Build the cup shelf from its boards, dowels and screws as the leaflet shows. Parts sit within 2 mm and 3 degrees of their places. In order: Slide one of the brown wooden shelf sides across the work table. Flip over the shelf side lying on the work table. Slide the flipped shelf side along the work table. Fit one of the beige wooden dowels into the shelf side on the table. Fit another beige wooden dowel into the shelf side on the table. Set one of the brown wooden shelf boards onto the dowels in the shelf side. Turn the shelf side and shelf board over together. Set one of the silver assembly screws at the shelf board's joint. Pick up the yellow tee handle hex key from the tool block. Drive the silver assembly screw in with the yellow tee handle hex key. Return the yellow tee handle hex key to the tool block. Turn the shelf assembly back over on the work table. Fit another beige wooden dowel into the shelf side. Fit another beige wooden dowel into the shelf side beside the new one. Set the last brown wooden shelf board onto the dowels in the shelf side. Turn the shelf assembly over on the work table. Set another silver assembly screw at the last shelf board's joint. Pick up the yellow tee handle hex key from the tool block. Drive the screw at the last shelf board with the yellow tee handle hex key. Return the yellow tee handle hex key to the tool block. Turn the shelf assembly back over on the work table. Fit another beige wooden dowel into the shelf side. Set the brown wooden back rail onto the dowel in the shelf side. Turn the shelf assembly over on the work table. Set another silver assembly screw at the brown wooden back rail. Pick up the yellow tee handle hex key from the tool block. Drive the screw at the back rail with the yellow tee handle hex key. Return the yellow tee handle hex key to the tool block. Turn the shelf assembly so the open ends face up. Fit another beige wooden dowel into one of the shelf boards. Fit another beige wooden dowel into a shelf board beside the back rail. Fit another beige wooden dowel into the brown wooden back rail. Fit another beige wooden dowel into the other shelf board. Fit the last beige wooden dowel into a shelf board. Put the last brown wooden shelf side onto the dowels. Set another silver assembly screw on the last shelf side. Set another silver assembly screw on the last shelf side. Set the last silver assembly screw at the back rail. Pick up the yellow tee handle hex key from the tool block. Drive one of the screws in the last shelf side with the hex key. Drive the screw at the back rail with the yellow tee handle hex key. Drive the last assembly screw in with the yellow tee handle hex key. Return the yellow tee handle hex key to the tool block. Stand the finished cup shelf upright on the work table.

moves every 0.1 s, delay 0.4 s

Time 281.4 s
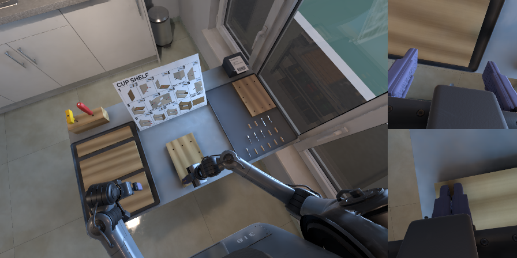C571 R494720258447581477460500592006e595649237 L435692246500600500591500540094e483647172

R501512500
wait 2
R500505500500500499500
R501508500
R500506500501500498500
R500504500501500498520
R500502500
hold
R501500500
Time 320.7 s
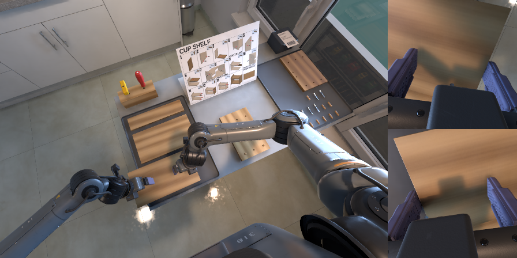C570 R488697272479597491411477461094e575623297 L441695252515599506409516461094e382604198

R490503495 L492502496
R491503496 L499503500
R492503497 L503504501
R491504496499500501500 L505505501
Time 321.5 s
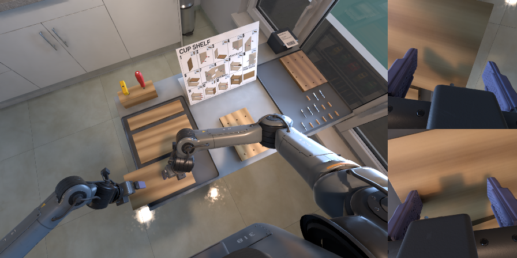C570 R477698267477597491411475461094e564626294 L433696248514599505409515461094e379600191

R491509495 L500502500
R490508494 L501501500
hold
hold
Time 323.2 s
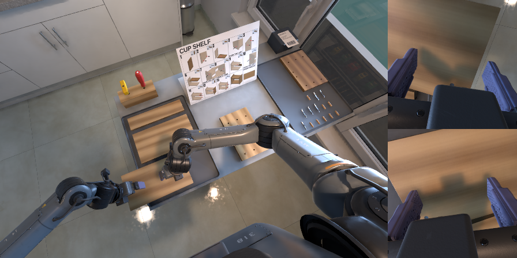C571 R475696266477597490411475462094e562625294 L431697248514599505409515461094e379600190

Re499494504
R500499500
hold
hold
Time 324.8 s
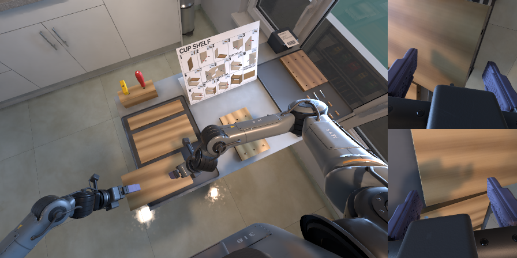C570 R486683270456590496427461444094e587615301 L429697246541590516417544465094e376594177

R516489505507491513500 L503502502506500485500
R515489504507491513500 L503502503507500485500
R516489503507491513500 L504502502507500484500
R518490502507492513463 L504502502507500484500
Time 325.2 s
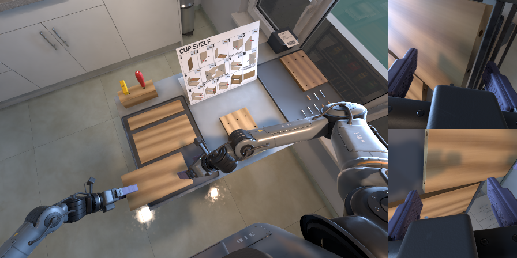C570 R494679272440580498443455431094e608609296 L429698247561575526431566470094e377594174

R517491503507492513500 L504501502507500484500
R517494503506491512500 L504501502507500485500
R517496503506491512500 L503501501506499485500
R517497503507491513500 L503501501506499485500
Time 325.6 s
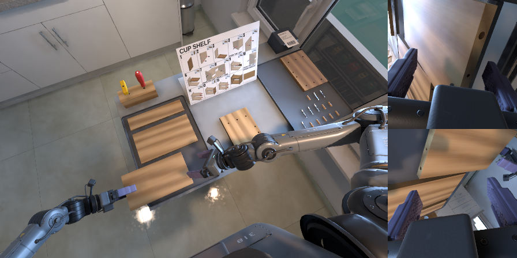C570 R501674273426567496463454419094e623601289 L430699248576556532449583478094e379599175

R518498504507492513500 L503502501506500486500
R518499504506492512500 L504502502506500486460
R518499504507491512500 L505501503505500488460
R519499503507491513500 L506501502503500492460
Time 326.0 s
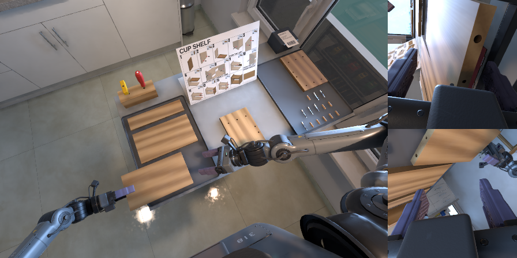C570 R509671275415552492483458411066e632594284 L432699248587532537470595487094e383607179

R520500502507491513500 L506501503502500496500
R519499502507491513500 L506501503501500498500
R519499502506491513500 L506500503500500499463
R519500501506491512500 L505500502
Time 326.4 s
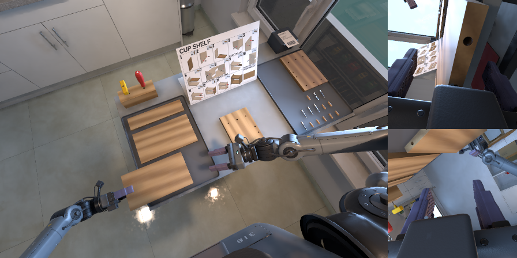C570 R517670277408536485502467406057e635590281 L434700249591510539491599496094e388616185

R518499501507491513500 L504501501
R518498501507492513500 L503501500
R517499501506492511500 L502500500
R515500501505493509500
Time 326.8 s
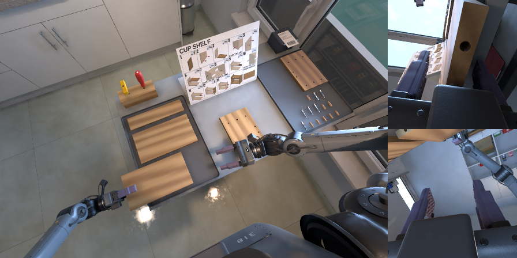C570 R526669278405520475521479405057e636590280 L436700250592505539495600498056e390619187

R510500501503495507500
R506500501502497504500
hold
R501500500
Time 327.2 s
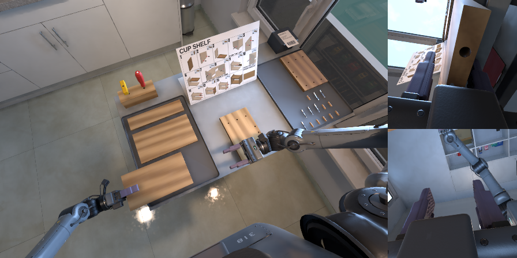C570 R534669278407505464536494407057e635592281 L438700251592506539495600497047e391619187

hold
hold
L500500500500500500460
L500500500500500500460
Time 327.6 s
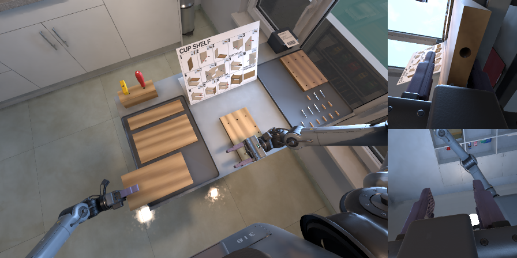C570 R537669278409500459541500409057e634593282 L438700251592506539495600497047e391619187

L500500500500500500460
L500500500500500500460
L500500500500500500470
hold
hold
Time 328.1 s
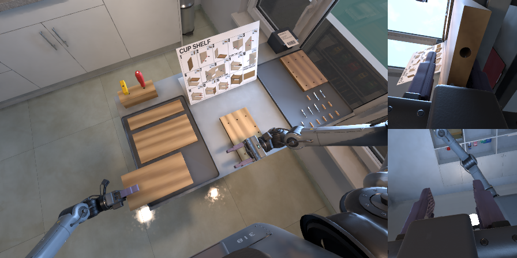C570 R537669278409500459541500409057e634593282 L438700251592506539495600497038e391619187

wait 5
R500498500 L500498500
R500493500e499493502 L500493500e499493499
R500487501e498486502 L500486500e500485500
R500481501e499481500 L499478501e501480501
R499476500e501477500 L500472501502500497500e500478499
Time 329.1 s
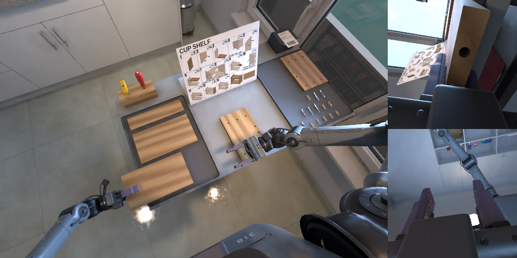C570 R537669278409500459541500409057e634593282 L438700251592506539495600497020e391619187

R500474500e502476500 L501471501e499478498
R500477500e501479500 L501476500e500480500
R500480500e500481500 L500479500e501482501
R499481500e499482500 L499479500501500497500e502483501
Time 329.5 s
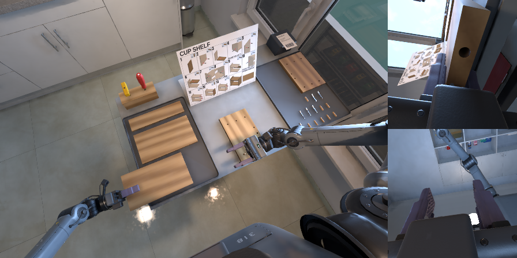C571 R537670278409500459541500409057e633594282 L437702249592508540493600496020e389620185

R500481500e499482500 L500479500e502483501
R500481500e499482500 L501480500e502483501
R500481500e499482500 L500479500e502483500
R500482501e499482500 L500480500e502483501
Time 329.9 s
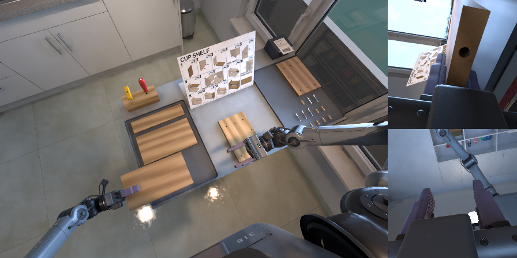C571 R539667278409500459541500409057e636591281 L439699250592507539494600497020e390617185

R500482501e499482500 L500480500e502483501
R500483500e499483500 L500481500e503484502
R499487500e497486501 L500485501e505486505
R499493500
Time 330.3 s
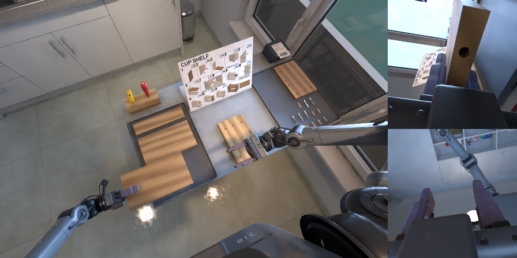C571 R537670278409500460540500409057e634595282 L438702251592506539495600497020e389621186

hold
L500498500
hold
hold
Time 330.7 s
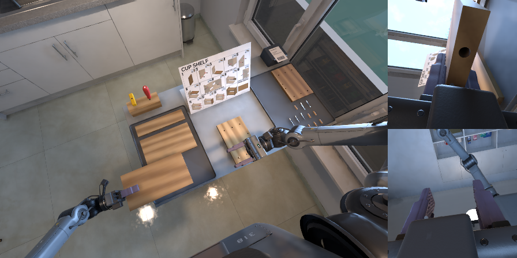C571 R540670275408500460540500408057e636594278 L440701249592506538495600497020e391619185

L501496501502501499500
L502495501502502500500
R500500500 L502492501502503501500e496495501
L503489502503504503500
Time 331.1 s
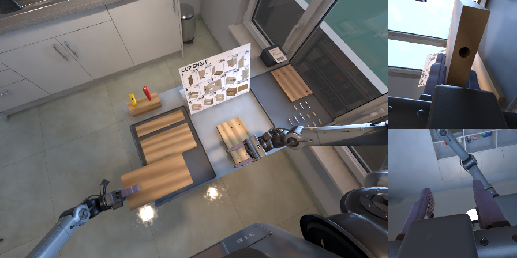C571 R536671278409500459541500409057e633594282 L437702249591506540495600497020e389620185

L505486503504505505500
L506484503504506506500
L506482504505507506500e491484501
L506481505505507506500
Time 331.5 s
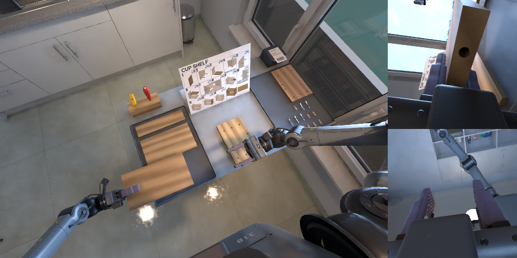C571 R536671278409500459541500409057e633594282 L438701249592508537491600499020e388618185

L506480505505507507500
L506479504505508507500
L506478505505508507500
L507479505505508508500
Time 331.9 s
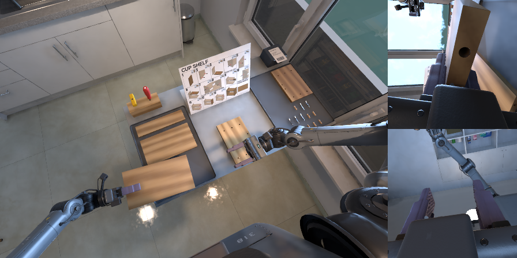C571 R536670278409500459541500409057e633594282 L440695251594519529479598505020e383611185

L507480504505508508500
L506481504505508507500
L505482505505508507500
L506483506505508508500
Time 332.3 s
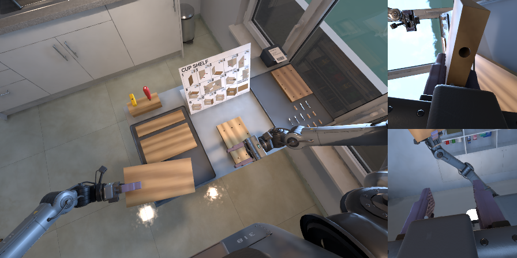C571 R536670278409500459541500409057e633594282 L443686253593532519465593515020e378602187

L507483506504508508500
L508484506504508507500
L509487508505508507500
L510490510505508508500
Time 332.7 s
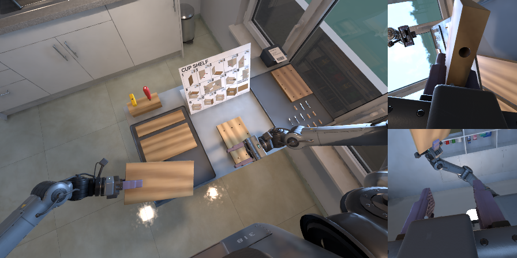C571 R536670278409500459541500409057e633594282 L446679255588546509453584526020e375595189

L511493510504508508500
L512495510504507507500
L513496511504507507500
L513496512504508507500
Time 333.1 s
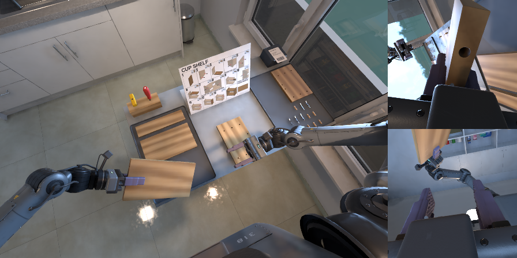C571 R536670278409500459541500409057e633594282 L449673257580559502444574538020e375591193

L513496512504508508500
L514496512504508508500
L514496512504508508500
L513496512504508508500
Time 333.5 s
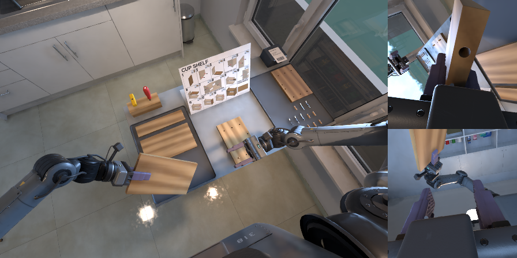C571 R536670277409500459541500409057e633594282 L454671262570571497439562549020e376591202

L513496512504508508500
L513496512503508509500
L513496513504508509500
L513495513504508508500
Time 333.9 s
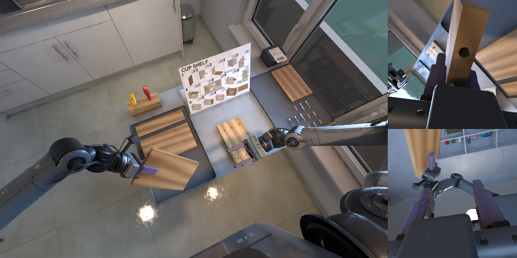C571 R536670278409500459541500409057e633594282 L460670267557582493437549560020e379590215

L513496512504508508500
L513496512504508509500
L513496513504508509500
L513495513504509509500e527484532
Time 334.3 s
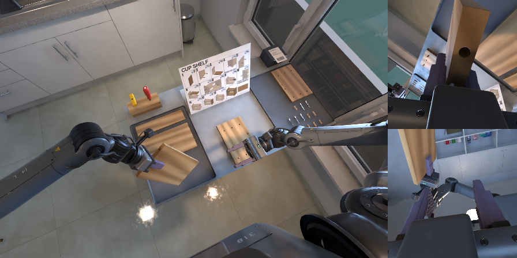C571 R536670278409500459541500409057e633594282 L466669273542590492439535571020e386588229

L511495512504508509500e528478531
L510495512504507508500
L510495511504507508500e529481524
L511495510504507508500e531477524
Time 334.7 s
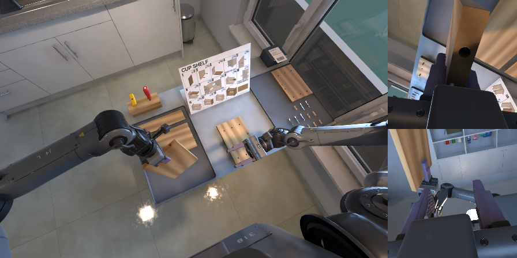C571 R536670278409500459541500409057e633594282 L472668278527596493444521580020e395585242

L509496510504506506500
L506497507502505505500e522486514
L504497504501503504500
L503497504e514487507
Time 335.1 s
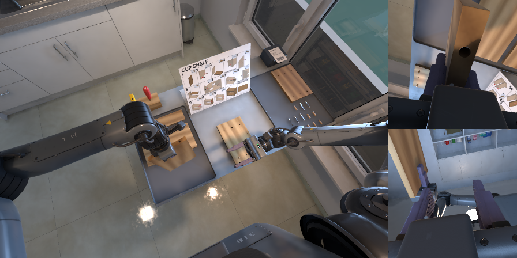C571 R536670277409500459541500409057e633594282 L477667283511599496452508587020e407576254

L501498501501501501500
hold
L500498500500500501500
hold
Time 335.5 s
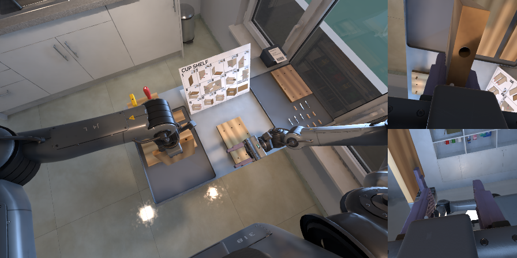C571 R536671278409500459541500409057e632595282 L480667287502600500458501591020e416570260

hold
B500499500
B498495500
B495487500
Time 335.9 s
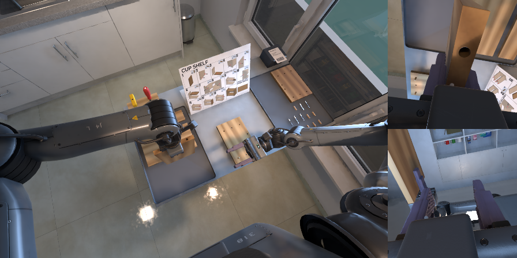C571 R536671278409500459541500409057e632595282 L480667287500600501459500591020e418568261

B491477500
B488467500
B485459500
B483452500
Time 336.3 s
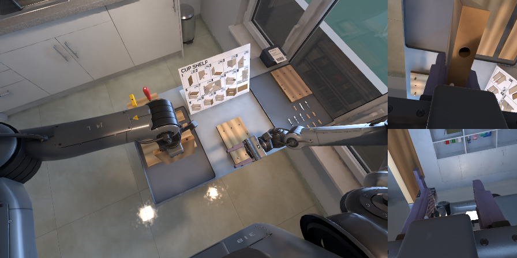C571 R537672276408500460540500408057e633596279 L481668286500600501460499592020e418569261

B481447500
B479442500
B478439500
B477438500
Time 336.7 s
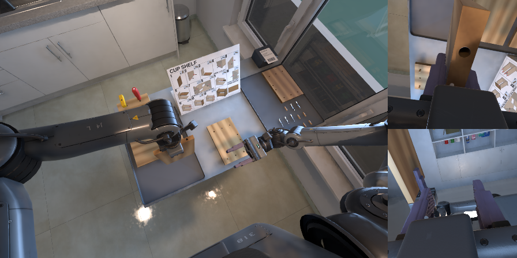C572 R541671276409500458542500409057e635595281 L485667285500600501459500591020e420569259

B477439500
B478441501
B480444501
B481448500
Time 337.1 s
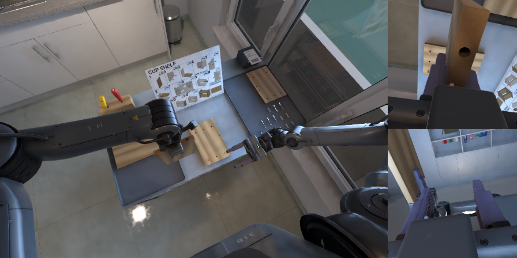C571 R539670276408500461539500408057e632594278 L483666287500600501462500592020e416568263

B483454500
B486461500
B489469500
B492478500
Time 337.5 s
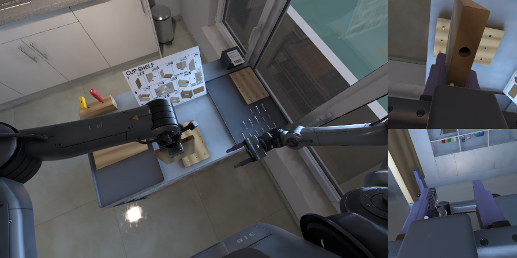C572 R534672276408500460540500408057e627596280 L478668287500600501460500592020e412569262

B495488500
R498500500500500501500
hold
hold
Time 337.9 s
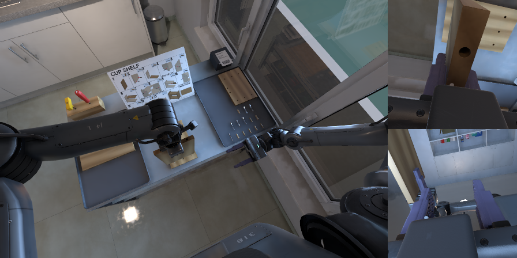C571 R540672278408501460540500408057e634596281 L484668289500600501460500592020e419569263

hold
hold
hold
R498504503500500500519 L500499500
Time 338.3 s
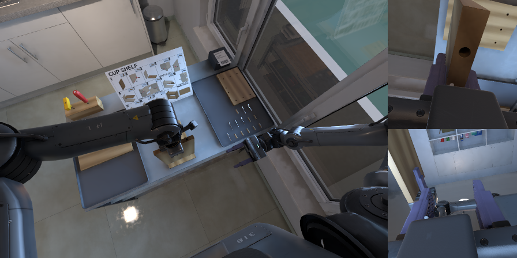C571 R533673280408500460540500408057e630597283 L477668291500600501460500592020e415570266

R496508505 L500500501
R492515509 L500501501
R489522513 L500502501
R485528516 L500503501
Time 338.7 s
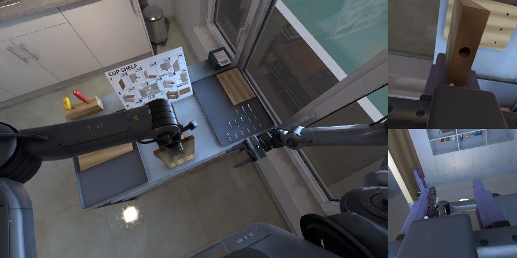C571 R533673280408500460540500408057e630597283 L477668291500600501461500592020e415570266

R482533519 L500504501
R481535521 L500504502
R482535521 L500504502499500501500
R482535521 L501503501
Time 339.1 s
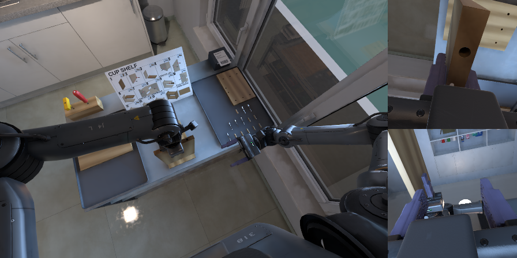C571 R530681285408500460540500408076e625603285 L478670291500600500461500592020e415571266

R482534520 L501502501500501500500
R483530517 L500502501
R485525514 L499501500
R488522512 L500501500
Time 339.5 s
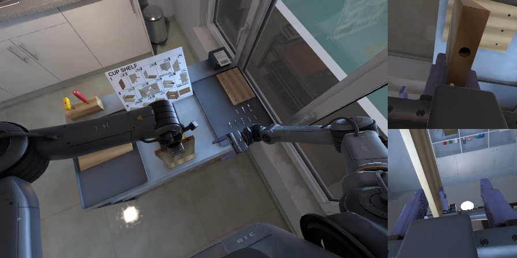C571 R522697294408499460540500408076e611617288 L478673291499600499461500592020e416572266

R489520511
R490516509 L500500500
R491513507
R494510506
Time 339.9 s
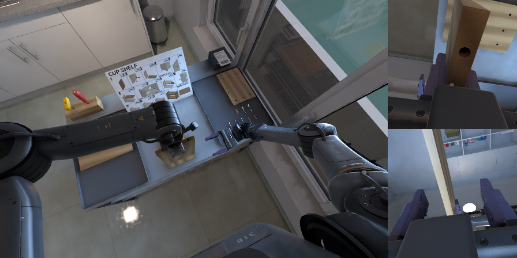C571 R515709301408499460540500408076e594630287 L478674292500600500461500592020e417573267

R496506504
hold
L501499501
hold
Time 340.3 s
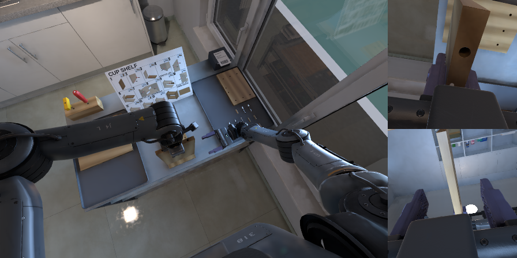C571 R511716305408500460540500408076e579637285 L478675291500600500461500592020e417574267

hold
hold
hold
hold
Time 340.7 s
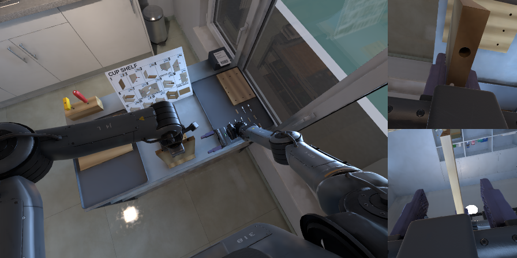C571 R510717306408500460540500408076e574638284 L478675292500600500461500592020e417574267

L499499500
hold
L499500500
L499500500
hold
L499499500
hold
